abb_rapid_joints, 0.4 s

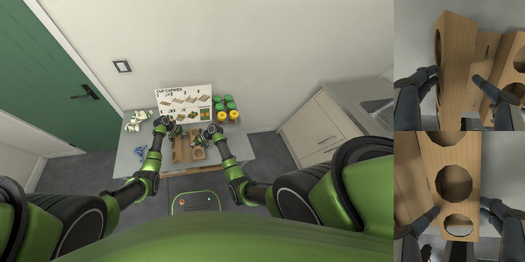R joints -9 3 84 47 -83 93, 471 -60 832, 0 12 -99, 4 -99 -12, 70, tips 0 -44 144, 12 43 145, -12 43 145. L joints -8 14 75 40 -82 97, 549 83 847, 0 -1 -100, 5 -100 1, 63, tips 0 33 146, 12 -47 149, -12 -47 149. Torso joints 727. Base. Head -6 60. Camera 96 -7 1716, 50 -5 -87, -10 -99 0
T_ROB_R: MoveAbsJ [-9.4,3.2,84.4,46.7,-83.1,92.7], vmax, fine, tool0;
T_ROB_R: g_MoveTo 70.3;
T_ROB_R: Set_thumb [0.0,-44.4,144.1];
T_ROB_R: Set_index [11.5,43.1,145.2];
T_ROB_R: Set_middle [-11.5,43.0,145.1];
T_ROB_L: MoveAbsJ [-8.0,14.2,74.6,40.0,-82.0,97.3], vmax, fine, tool0;
T_ROB_L: g_MoveTo 62.5;
T_ROB_L: Set_thumb [0.0,32.6,145.6];
T_ROB_L: Set_index [11.5,-47.3,148.6];
T_ROB_L: Set_middle [-11.5,-46.7,148.7];
Set_torso [727.1];
Set_base [0.0,0.0,0.0];
Set_head [-5.9,59.9];

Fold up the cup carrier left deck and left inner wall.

T_ROB_R: MoveAbsJ [-10.4,3.5,83.1,44.8,-82.1,93.1], vmax, fine, tool0;
T_ROB_R: g_MoveTo 55.5;
T_ROB_R: Set_thumb [0.0,-25.6,143.1];
T_ROB_R: Set_index [11.5,25.9,143.2];
T_ROB_R: Set_middle [-11.5,28.0,143.4];
T_ROB_L: MoveAbsJ [-3.0,14.9,67.3,58.7,-81.2,86.7], vmax, fine, tool0;
T_ROB_L: g_MoveTo 104.3;
T_ROB_L: Set_thumb [0.0,59.0,146.0];
T_ROB_L: Set_index [11.5,-63.4,144.3];
T_ROB_L: Set_middle [-11.5,-62.9,144.5];
Set_head [-6.1,59.8];
